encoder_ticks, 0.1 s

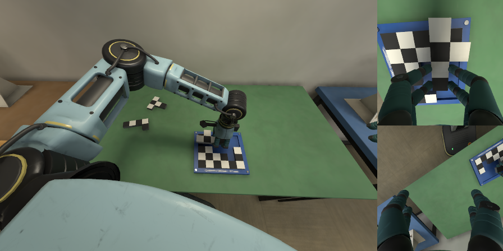R joints 7 130 6 110 -47 89 122, 373 -365 323, 0 1 -100, 22 97 0, 112, tips 19 -66 131, 19 66 131, -19 66 131, -19 -66 131. L joints 96 14 -108 99 -87 73 99, 401 -9 56, 0 1 -100, 97 25 0, 27, tips 19 21 130, 19 -22 131, -19 -21 131, -19 22 131. Torso joints 722. Base. Head 21 56. Camera 120 23 550, 52 20 -83, 35 -94 0
2129,3530,2122,3297,1508,3058,3435,112,19,-66,131,19,66,131,-19,66,131,-19,-66,131,3137,2205,815,3180,1055,2878,3174,27,19,21,130,19,-22,131,-19,-21,131,-19,22,131,722,0,0,2048,2284,2688

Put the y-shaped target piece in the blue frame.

2129,3531,2122,3298,1510,3058,3436,112,19,-66,131,19,66,131,-19,66,131,-19,-66,131,3128,2191,812,3167,1043,2865,3225,12,19,14,128,19,-11,127,-19,-10,127,-19,10,127,722,0,0,2048,2283,2688
